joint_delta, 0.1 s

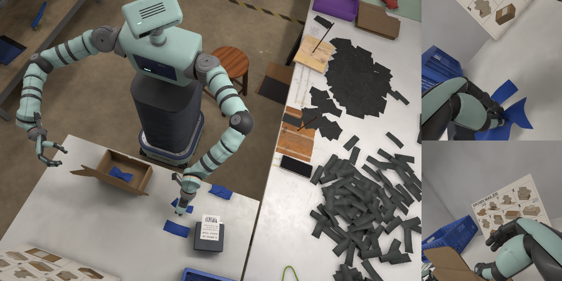R joints 53 65 -34 91 136 -35 36, 619 -180 999, -3 97 -24, 100 3 -1, 31, tips 13 17 104, 18 61 105, 4 61 105. L joints 106 67 -120 91 68 -33 82, 631 302 814, 1 1 -100, -100 0 -1, 0, tips 13 -29 106, 20 -40 105, 4 -39 106. Torso joints 175. Base. Camera 819 379 1992, -42 -4 -91, -30 95 10

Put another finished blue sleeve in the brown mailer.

R497496500496500499496500t500501500i500500500m500500500 L542518501589492436569500t501484495i497509496m500504498 T502 B500500500
